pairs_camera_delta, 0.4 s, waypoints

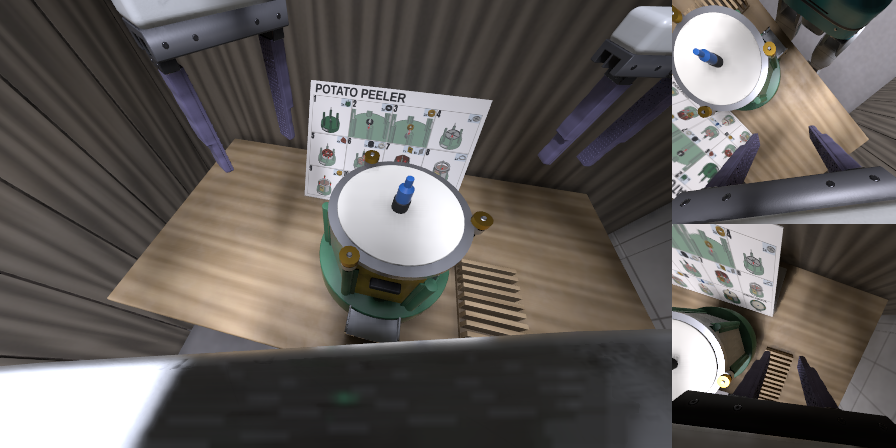R 367 -109 351, 0 56 83, 100 5 -4, 50. L -109 -111 309, 0 56 83, -72 57 -39, 90. Base. Head -3 56. Camera 524, 0 -56 -83

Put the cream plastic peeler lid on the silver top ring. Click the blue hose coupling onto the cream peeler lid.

R: position x=+0 y=+1 z=+0 | L: position x=-47 y=-4 z=+7 rotation rx=+0.2 ry=-5.7 rz=-8.1 | head pan=+0.1 tilt=+0.0
